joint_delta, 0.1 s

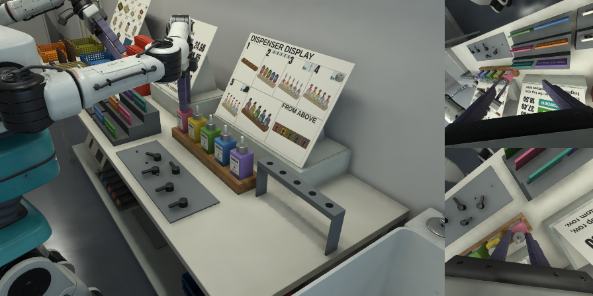R joints 90 7 -85 49 -93 94 -80, 597 -76 953, 0 1 -100, 85 52 0, 41. L joints 92 55 -74 91 -67 74 -164, 540 174 1090, 21 -60 -77, 41 77 -48, 128. Torso joints 364. Base. Camera -177 -895 1445, 66 55 -51, 64 -77 0

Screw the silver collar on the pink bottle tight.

R502498496496503500249500 B500500500
